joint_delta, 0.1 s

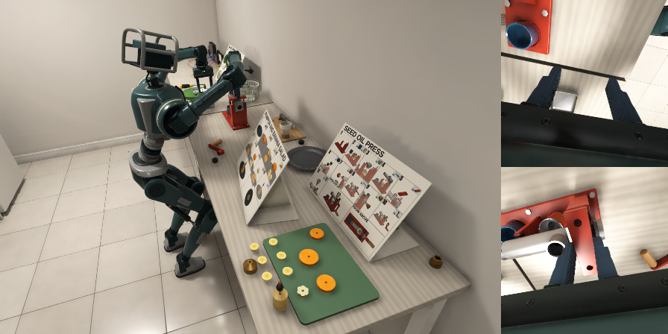R joints 121 15 -101 85 -60 91 78, 448 -23 185, 0 0 -100, -20 -98 0, 25. L joints 120 51 -88 119 118 -102 -30, 345 186 193, 0 0 -100, -98 20 0, 62. Torso joints 300. Base. Camera -256 -1481 785, 38 74 -55, 87 -49 -5

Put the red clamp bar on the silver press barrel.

R498501499502498498501492
